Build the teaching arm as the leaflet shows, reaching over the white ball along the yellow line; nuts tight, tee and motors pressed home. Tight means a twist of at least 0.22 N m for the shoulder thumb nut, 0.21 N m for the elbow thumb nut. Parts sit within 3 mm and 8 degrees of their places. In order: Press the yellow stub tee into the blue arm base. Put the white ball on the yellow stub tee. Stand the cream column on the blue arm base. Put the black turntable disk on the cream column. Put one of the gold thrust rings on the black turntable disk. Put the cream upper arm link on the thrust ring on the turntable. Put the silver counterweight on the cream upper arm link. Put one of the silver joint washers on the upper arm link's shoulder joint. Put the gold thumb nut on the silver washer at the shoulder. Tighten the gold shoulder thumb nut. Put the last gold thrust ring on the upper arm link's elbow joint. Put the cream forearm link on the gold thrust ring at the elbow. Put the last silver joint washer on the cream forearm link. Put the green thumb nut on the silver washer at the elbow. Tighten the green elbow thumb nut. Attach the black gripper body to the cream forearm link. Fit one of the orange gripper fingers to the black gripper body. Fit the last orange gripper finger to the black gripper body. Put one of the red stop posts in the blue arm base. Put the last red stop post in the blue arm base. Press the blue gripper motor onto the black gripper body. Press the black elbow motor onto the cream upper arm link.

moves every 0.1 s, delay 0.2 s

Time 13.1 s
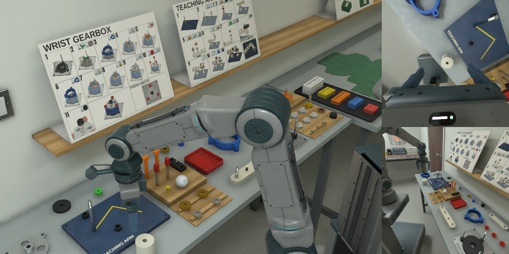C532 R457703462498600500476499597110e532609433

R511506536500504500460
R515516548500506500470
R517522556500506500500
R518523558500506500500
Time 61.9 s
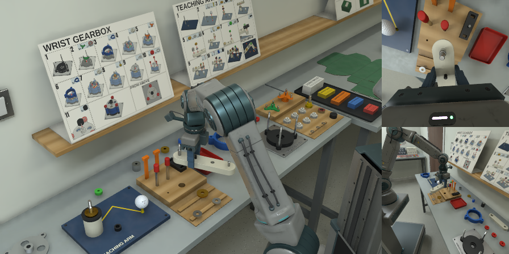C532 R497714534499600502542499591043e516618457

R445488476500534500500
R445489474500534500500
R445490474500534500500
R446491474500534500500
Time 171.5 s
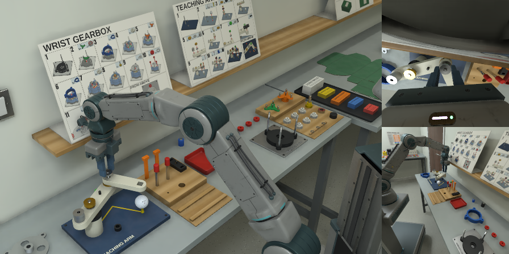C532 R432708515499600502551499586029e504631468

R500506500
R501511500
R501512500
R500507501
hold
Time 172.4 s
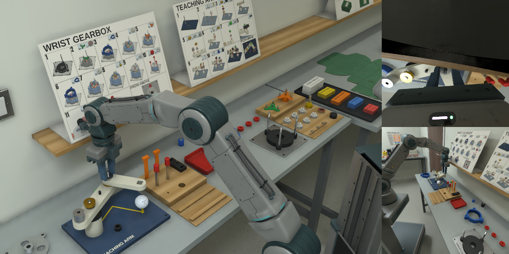C532 R432712515499600501551499586029e503631469

hold
R500498500500499499500
R502489499501497498500
R504479497501494495500
R504477493503487491500
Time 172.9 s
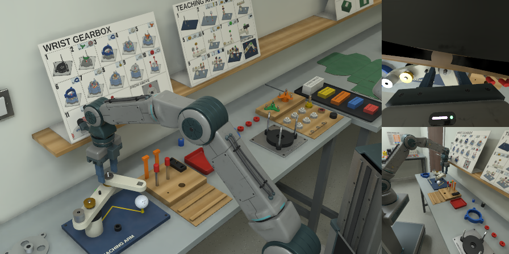C532 R432712515499600501551499586051e503631469

R502484490504480486500
R499493487505476482500
R498497485505474481500
R496501485505474481500
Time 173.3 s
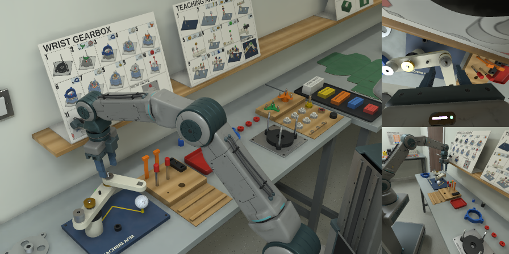C532 R433705513510599506535491593051e501632466

R495501487505474481500
R494503488505474481500
R493504488505474481500
R492504488505474481500
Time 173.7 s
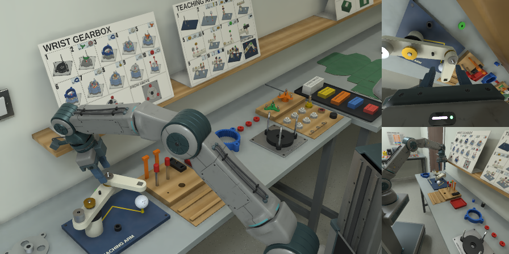C532 R432704507531593520496480598051e492637461

R491504489506474481500
R490503490506474481500
R490503491505474481500e489509485
R488505494505474481500
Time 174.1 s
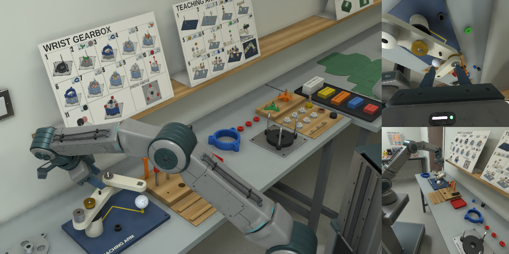C532 R429705503544581540455481587051e485642454

R486507499505474482500
R481508508504478485500
R478509516503483488500
R476514522502490493500
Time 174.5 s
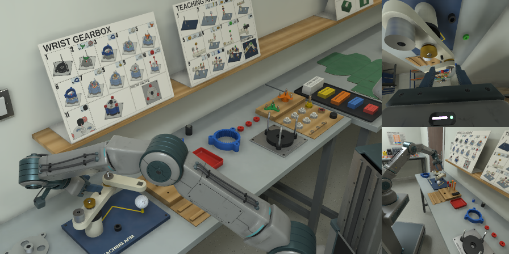C532 R424707501544565561424492564051e480646448

R478518521
R482523519
R486527516
R492532509
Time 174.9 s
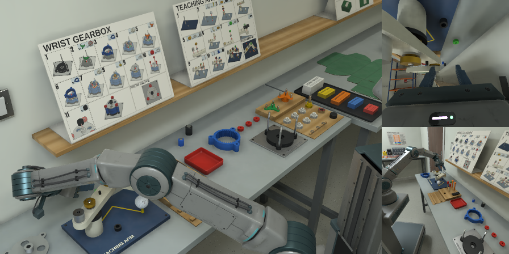C532 R415712509541559570414500551051e473657449

R496534504
R497534504
R494532508
R495527516
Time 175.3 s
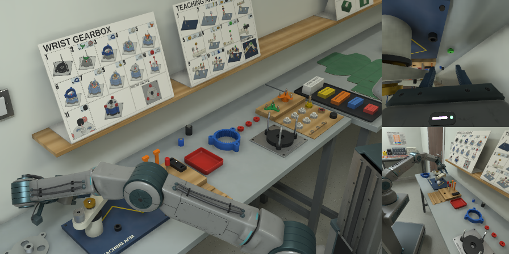C532 R411726513541559570414500551051e468671452

R498521523
R504515529
R509511531
R515505531
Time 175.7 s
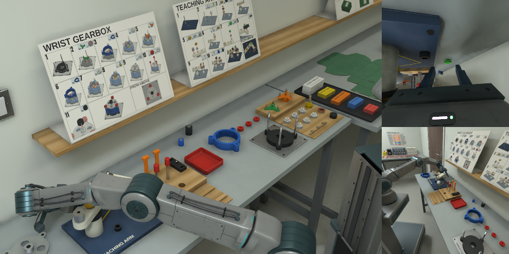C532 R410735519541559570414500551051e467679455

R518501529
R518498526
R514499523
R508499515
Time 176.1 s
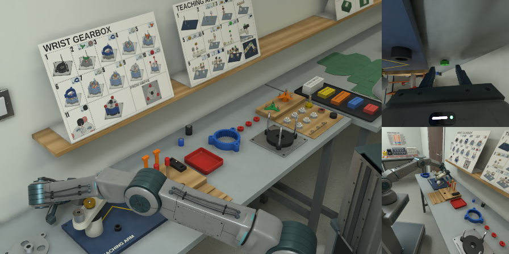C532 R415738531541559570414500551051e469678461

hold
hold
hold
hold
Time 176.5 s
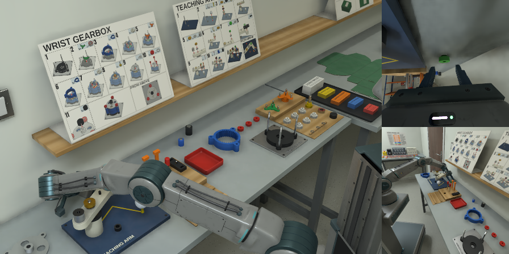C532 R419738538541559570414500551051e471675464

R500505499
R500511499
R500514499e500507503
R500513500
hold
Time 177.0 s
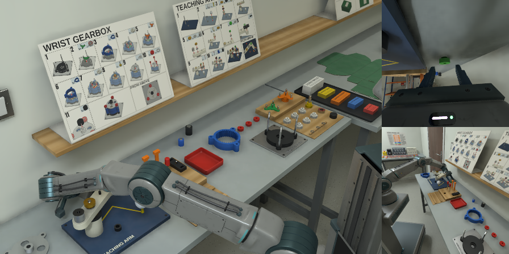C532 R419740537541559570414499551051e470676464

R500503499
R500500499
hold
hold
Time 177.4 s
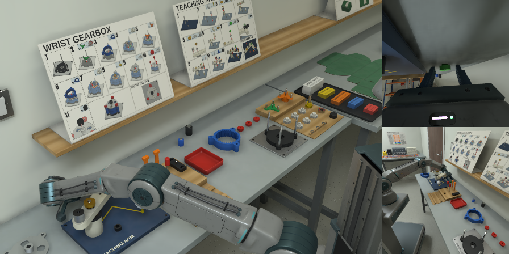C532 R419743537541559570414499551051e470678465

R500500500500500500460
R500500500500500500460
R500500500500500500460
R500500500500500500490
R498496497500500500490
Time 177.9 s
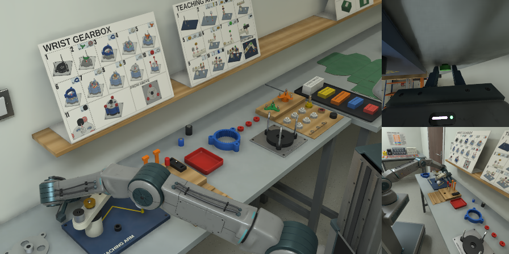C532 R419743537541559570414499551027e470678465

R494489493500500500490
R489486485
R486490476
R483494471
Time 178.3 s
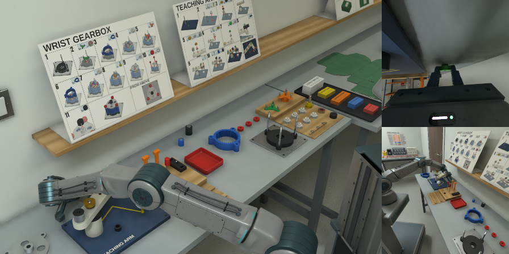C532 R417741535541559570414499551027e470678463

R482495470
R486491471
R492486471
R498480474
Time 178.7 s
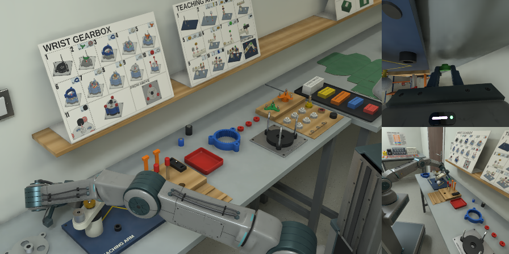C532 R411738524541559570414500551027e467682457

R503475481
R505472487500500500500
R506469492
R507468493
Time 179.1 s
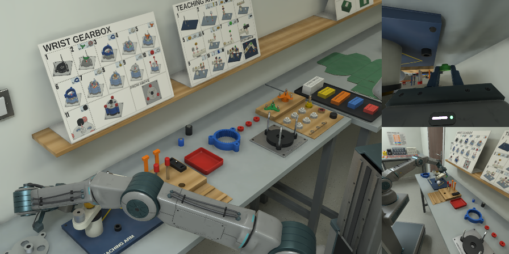C532 R410731515541559570414499550027e467675453

R510469491
R515472485
R519476481
R524477484500498500500e523457494
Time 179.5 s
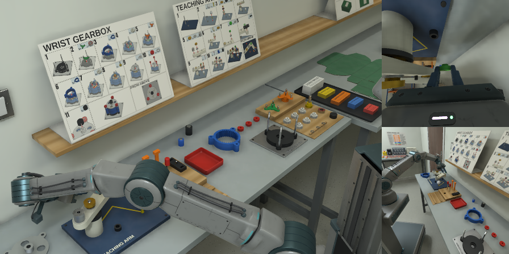C532 R413717511540559570414499550027e472660450

R528474492500494500500e531451497
R532471508500489500500
R531470525500485500500
R527479532499486500500
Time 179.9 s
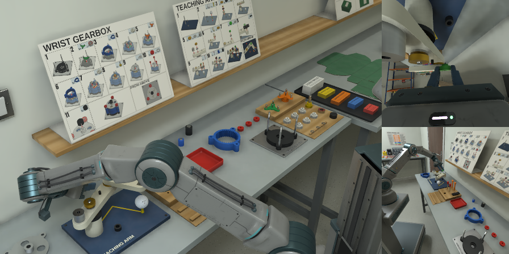C532 R423707506536558573411499545027e484641448

R519491527499488500500
R511500515500492499500
hold
R501500501
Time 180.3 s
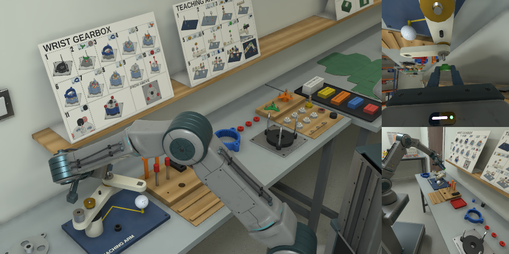C532 R432700516523559577404499529027e495630449

hold
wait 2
R499504501500500501500
R499507502
R499510502
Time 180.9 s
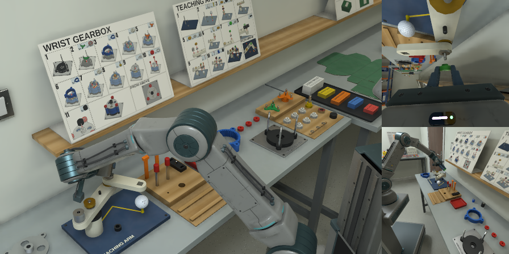C532 R433701518521558578404500526027e496629450

R499510500
R500507499
hold
hold
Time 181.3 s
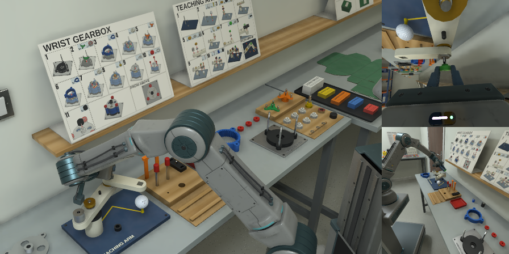C532 R433703518521558579404499526027e495630450

hold
hold
R500503500
R500506500
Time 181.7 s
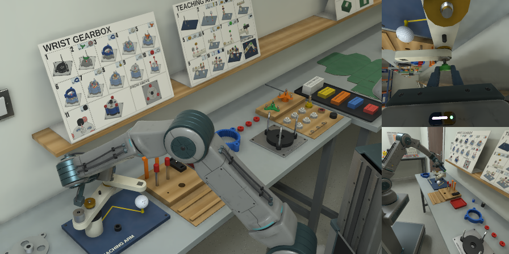C532 R433705518521559578404499526027e495630450

R500507500
R500505500
R501502501
hold
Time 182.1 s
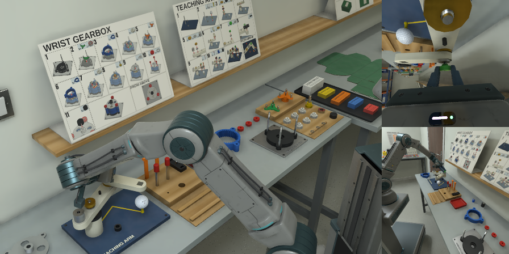C532 R433707518521559578403499526027e494631450

hold
R500500500
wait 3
R500500500500500500515
R500500500500500500510
hold
hold
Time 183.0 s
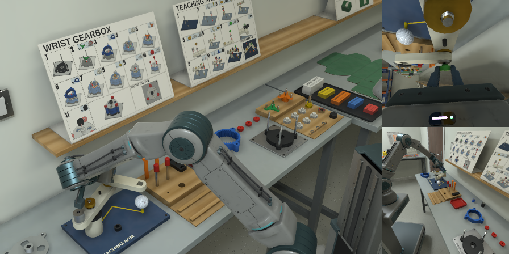C532 R433707518521558578403499526042e494631450

R500500500498500501500
R500500500494500502500
R501500501489499504500
R501501500484499506500
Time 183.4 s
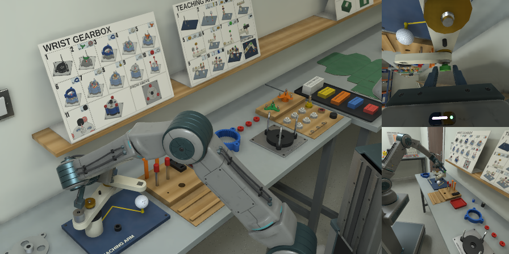C532 R433707518520559578403499526037e494631450

R500501499480499508500
R500501499477499509500
R500501499476499509500
R500501498476498509500
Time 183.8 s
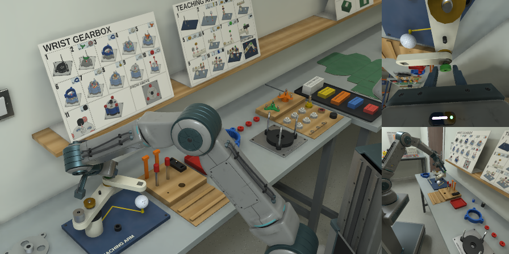C532 R433708518513578562403496526037e502627456

R499502497476498509500
R499502498476498509500
R499502499478499509500
R499502499480499508500
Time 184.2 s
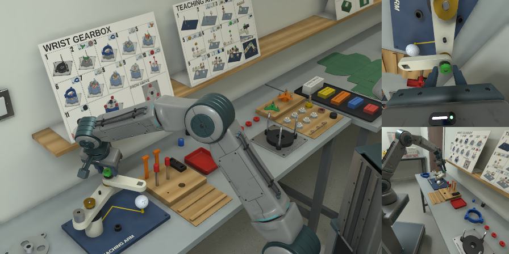C532 R433708517503593537404493525037e508626463

R499501498484493505500
R500500500492478500500
R500500500499470498500
R500500500502479499500
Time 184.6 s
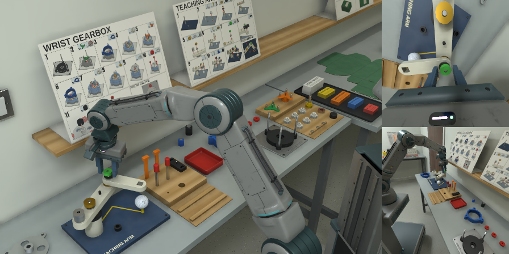C532 R432709516491599510403489524037e513627472

hold
hold
hold
R500500499498524501486
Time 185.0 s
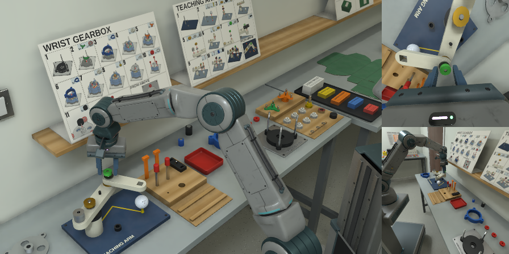C532 R432709516490599507401490496037e514628475

R500500499496547504500
R501500499495560505500
R500500499494561506500
R500500499494561506493
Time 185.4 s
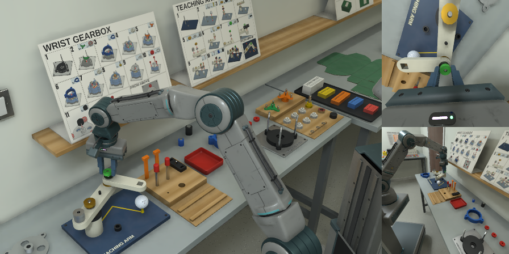C532 R432709516491599508404489527027e513627473

R500500499495561506504e495498491
R499500499495561505500
R499500500495561505500
R499500500495560506500
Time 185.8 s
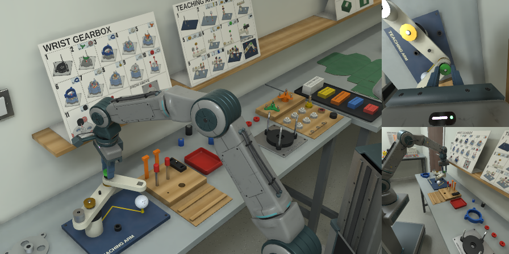C532 R433709515490599509458488590027e511626468

R500500501495560506500
R500500501495561506500
R500500501495561505500
R500500501495561506500
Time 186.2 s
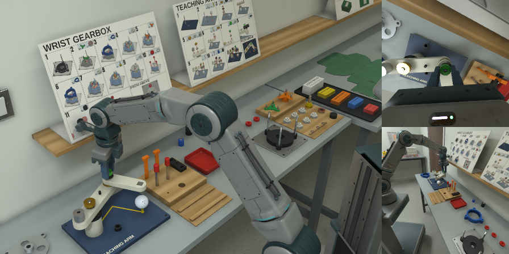C532 R432710515490599510550496587027e507626462

R500500501494561506500
R500500501494561506500
R500499501494561506500
R500499501495561507500
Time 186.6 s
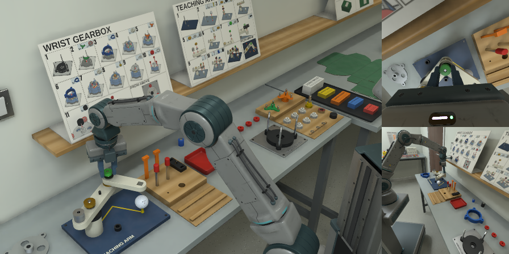C532 R431710514493599510598505520027e503627458

R501499501496561507500
R501500501496561506500
R501500501495561506500e494501491
R502500501495561506500
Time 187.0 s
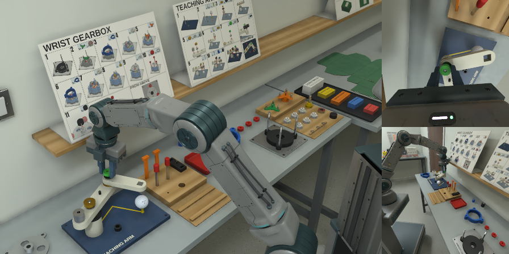C532 R431709515493599509579511439027e500627453

R502500501496557505500
R502500500497537502500
R502500500499515501500
R502500500500503500500
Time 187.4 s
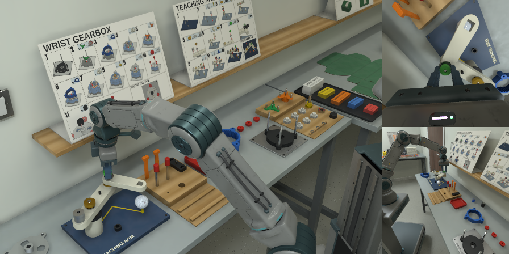C532 R431709516493599508510509401027e497628450

hold
hold
R502500501502476497515
R502500501504452495510
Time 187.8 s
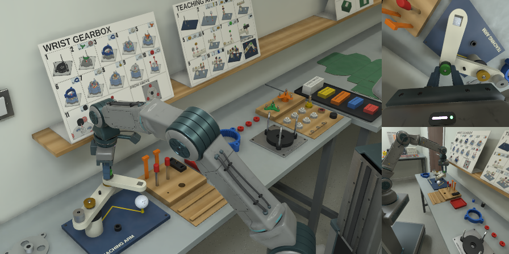C532 R431709516492599508503508400027e497628450

R501500501506439495500
R500500500506439495500
R500500499505439494500
R500499500505439494500
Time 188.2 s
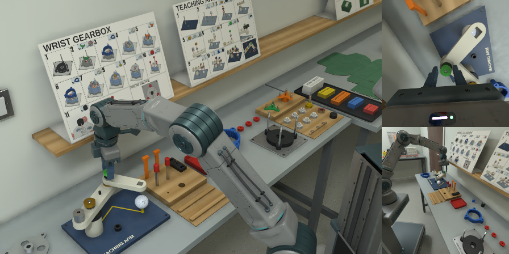C532 R431709516493599509553511416037e499627453

R500500500505439495500
R500500500505439495500
R500500500505440495500
R500500500505440495500
